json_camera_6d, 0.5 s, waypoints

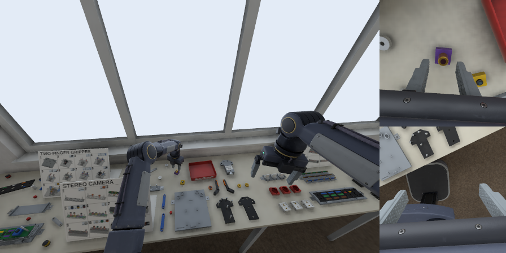R 292 181 454, 0 84 55, 97 13 -20, 110. L -99 304 934, 0 84 55, 88 26 -40, 40. Base. Camera 830, 0 -83 -55
{"right": {"position": [0.292, 0.181, 0.454], "rotation": [0.236, -0.535, 0.812, 0.972, 0.129, -0.197], "gripper": 0.110}, "left": {"position": [-0.099, 0.304, 0.934], "rotation": [0.472, -0.485, 0.736, 0.882, 0.258, -0.395], "gripper": 0.040}, "base": [0.000, 0.000, 0.000]}

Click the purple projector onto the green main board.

{"right": {"position": [0.292, 0.181, 0.454], "rotation": [0.236, -0.535, 0.811, 0.972, 0.128, -0.197], "gripper": 0.110}, "left": {"position": [-0.097, 0.342, 0.958], "rotation": [0.481, -0.483, 0.732, 0.877, 0.263, -0.402], "gripper": 0.040}, "base": [0.000, 0.000, 0.000]}
